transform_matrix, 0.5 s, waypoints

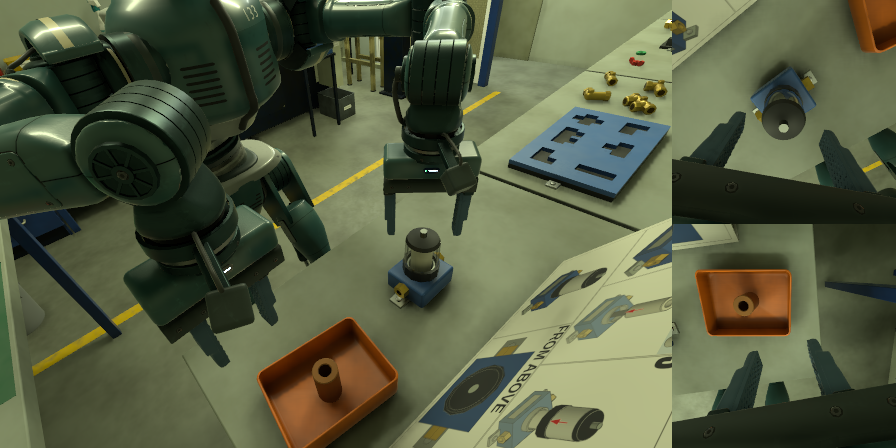R 481 -264 160, 1 0 -100, 0 -100 0, 50. L 512 15 126, -1 0 -100, -80 -61 0, 80. Base. Camera 701 -312 455, -58 50 -65, 71 69 -10
right matrix: 1.000 0.000 0.006 0.481 0.000 -1.000 -0.005 -0.264 0.006 0.005 -1.000 0.160; gripper: 0.050
left matrix: 0.606 -0.795 -0.005 0.512 -0.795 -0.606 0.001 0.015 -0.004 0.004 -1.000 0.126; gripper: 0.080
base: 0.000 0.000 0.000

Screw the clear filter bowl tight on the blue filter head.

right matrix: 1.000 0.000 0.005 0.481 0.000 -1.000 -0.005 -0.264 0.005 0.005 -1.000 0.161
left matrix: 0.701 -0.713 -0.006 0.445 -0.713 -0.701 0.004 0.062 -0.007 0.001 -1.000 0.179
